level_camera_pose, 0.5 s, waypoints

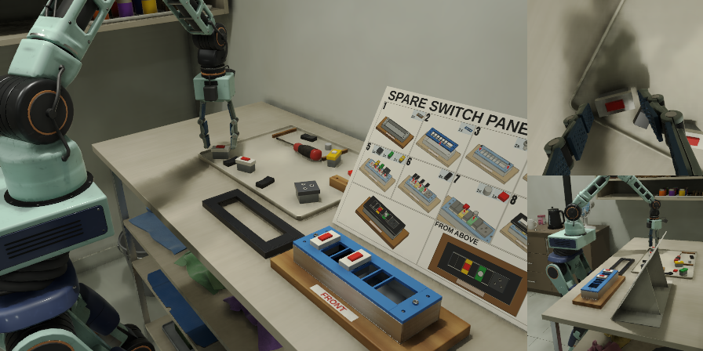R -147 489 1243, 0 100 0, 98 1 -18, 64. Base. Camera 545, -2 44 90, 100 6 0
R463622561500600500598501482064 B500500500

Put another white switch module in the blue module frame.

R463624561500600501598500482041
